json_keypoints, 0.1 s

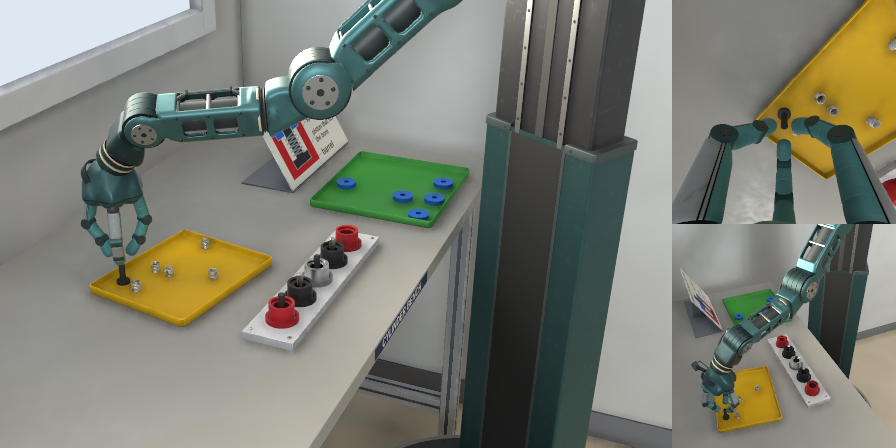R 531 -340 885, 0 0 -100, -55 83 0, 22, tips 0 -19 152, 17 10 152, -17 10 152. Base. Camera 1043 892 1576, -55 -71 -45, -79 61 1
{"arm": {"points": [531.1, -340.0, 1005.0, 542.8, -356.9, 884.9, 519.7, -322.3, 885.0], "thumb": [0.0, -18.9, 152.1], "index": [16.6, 9.6, 152.4], "middle": [-16.7, 9.6, 152.3]}, "base": [0.0, 0.0, 0.000]}

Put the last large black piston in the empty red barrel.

{"arm": {"points": [530.9, -340.1, 990.1, 542.7, -357.1, 870.1, 519.5, -322.4, 870.1], "thumb": [0.0, -19.0, 152.1], "index": [16.9, 9.3, 152.4], "middle": [-16.7, 9.8, 152.3]}, "base": [0.1, 0.0, 0.000]}
